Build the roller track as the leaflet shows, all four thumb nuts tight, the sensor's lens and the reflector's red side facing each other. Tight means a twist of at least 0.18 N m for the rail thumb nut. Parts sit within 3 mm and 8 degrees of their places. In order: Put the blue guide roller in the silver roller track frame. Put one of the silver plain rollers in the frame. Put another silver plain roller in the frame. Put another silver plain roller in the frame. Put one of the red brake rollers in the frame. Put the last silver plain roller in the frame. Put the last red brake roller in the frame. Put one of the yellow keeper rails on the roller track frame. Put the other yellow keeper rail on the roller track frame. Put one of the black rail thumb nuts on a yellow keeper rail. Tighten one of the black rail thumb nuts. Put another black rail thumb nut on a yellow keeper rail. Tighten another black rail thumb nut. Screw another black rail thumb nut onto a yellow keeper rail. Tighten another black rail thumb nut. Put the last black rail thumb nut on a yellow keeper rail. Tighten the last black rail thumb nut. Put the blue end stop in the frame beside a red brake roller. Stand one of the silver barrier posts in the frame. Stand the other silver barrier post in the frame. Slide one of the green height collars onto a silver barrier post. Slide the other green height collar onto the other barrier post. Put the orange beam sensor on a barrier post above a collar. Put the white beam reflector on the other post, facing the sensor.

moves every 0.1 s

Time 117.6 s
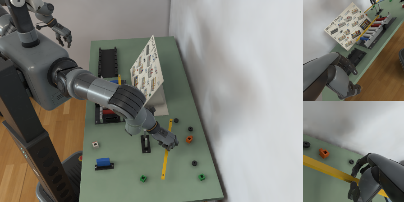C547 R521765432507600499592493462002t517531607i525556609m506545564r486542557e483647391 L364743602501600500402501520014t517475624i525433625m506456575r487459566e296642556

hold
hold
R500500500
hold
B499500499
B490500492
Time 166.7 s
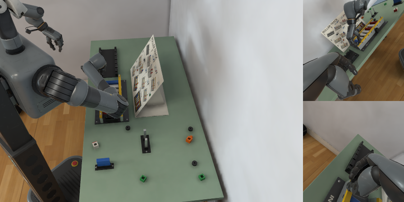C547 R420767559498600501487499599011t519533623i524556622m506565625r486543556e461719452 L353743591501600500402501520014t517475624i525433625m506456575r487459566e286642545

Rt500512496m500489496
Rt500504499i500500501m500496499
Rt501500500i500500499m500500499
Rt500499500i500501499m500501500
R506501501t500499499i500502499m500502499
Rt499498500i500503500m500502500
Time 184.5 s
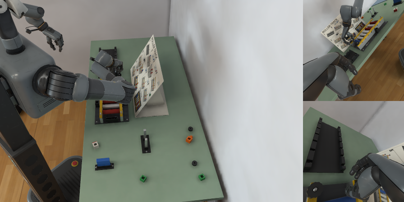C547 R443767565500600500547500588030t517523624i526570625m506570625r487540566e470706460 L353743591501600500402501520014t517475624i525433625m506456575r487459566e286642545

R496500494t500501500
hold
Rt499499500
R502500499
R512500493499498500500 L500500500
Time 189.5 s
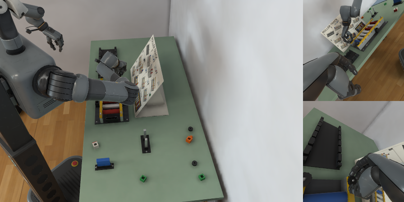C547 R449767563498600500550500587016t511531623i525564624m506564623r487541560e474703457 L354743591501600500402501520014t517475624i525433625m506456575r487459566e286642545

R501499503500559499500
R502499503500559499500t512526491r500501498e456516534
R504499502500560499500i499491498m500492497r500501498
R504499501500558499500
R504500498499538498500t511525490i499494498r500501499
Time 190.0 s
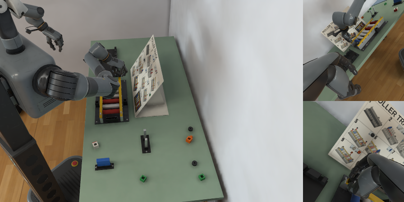C547 R449767565498600502600502508014t516533623i525559623m506568624r487542557e450711474 L353743591501600500402501520014t517475624i525433625m506456575r487459566e285642545

R503500495499515498500t506524491i499494498m500486495 L502499499
R504499494t503520493r500501499
Rt499516494m500484494
Rt498513496i500497499m500488496
Rt499506498i500499500m500496499
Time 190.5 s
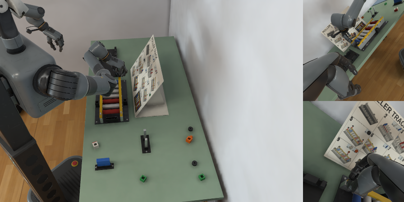C547 R449768565499600502600501496009t522537622i524557623m506567624r486543556e446710477 L354744592501600499402501520014t517475624i525433625m506456575r487459566e286642545

R503500494499502500500t500501499i500501500m500501500r500500501
R503500494t500500499i500502500m500502500
Rt500500499i500503500m500503500
R502500494t500499500i500503500m500503500 L500499498
R502500495t499495500i501507500m500505500r500499501
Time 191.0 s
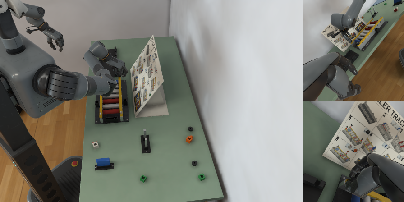C547 R450767564499600501600501495016t524533622i525561623m506570624r486543557e446710477 L354743591501600500402501520014t517475624i525433625m506456575r487459566e286642545

R501500497t494491500i501509500r500498504 L499499498
Rt492489501i501511501m500501500r500498506
Rt491489500i501506501m500498500r500498506
R501499499t495494501i500502501r500500505 L500500500
R500490501t499499501r500500504e506495501
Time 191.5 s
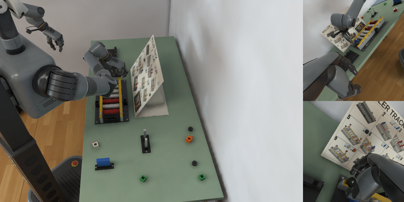C547 R450767563499600501600501494035t515520623i526571624m506572624r487540565e446711477 L354743591501600500402501520014t517475624i525433625m506456575r487459566e286642545

R500479499t501500501i500501501m500501501
R505471487i500502500
R513469471e531502477
R520478455m500501500e540503465
R523489445499501500500e538507455
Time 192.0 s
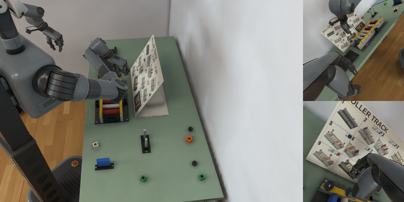C547 R456754550500600502600500494036t517521624i526573624m506573625r487540566e459710468 L353743591501600500402501520014t517475624i525433625m506456575r487459566e286642545

R524496440499502500500e532509448
R524496440e532502446
R524496441499501500500e531493446
R524496441e526491444
R524496440499501500500e519491441
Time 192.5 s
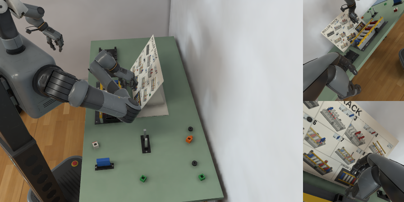C547 R467751521500600502600500493036t517521624i526573624m506573625r487540566e476710438 L353743591501600500402501520014t517475624i525433625m506456575r487459566e286642545

R525497440499502500500e514489439
R526497441e510482438
R527497442499501500500e507475437
R529497443499501500500e503468437
R531498445499502500500e499460440
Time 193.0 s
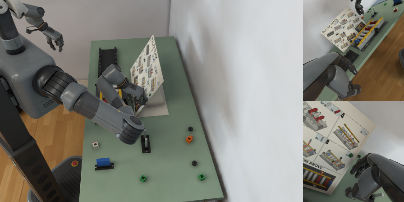C547 R482749489500600502600500490036t517521624i526573624m506573625r487540566e481699404 L353743591501600499402501520014t517475624i525433625m506456575r487459566e286642545

R534499447499502500500e494455445
R536500448500502500500e490448450
R537500449500502500500e489438459
R539500450e490426474 Le500500500
R543500456499502500500e492427489
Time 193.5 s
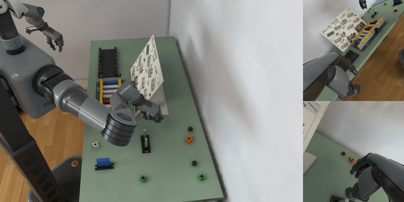C547 R503749459500600501599500488036t517520624i526573624m506573625r487540566e476667380 L354743591501600500402501520014t517475624i525433625m506456575r487459566e286642545

R549499463500503500500
R556500475500503500500
R560502486500503499500
R559506503500503499500
R555511520500503499500
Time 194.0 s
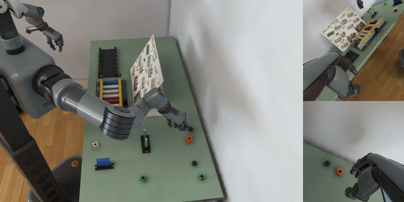C547 R534751452500600501598500482036t517520624i526573624m506573625r487540566e476659380 L353743591501600500402501520014t517475624i525433625m506456575r487459566e286642545

R547517534500503500500e515571524
R540521544500502500500e516562539
R534526544499502499500e513553546
R527533538e508544547
R515537524
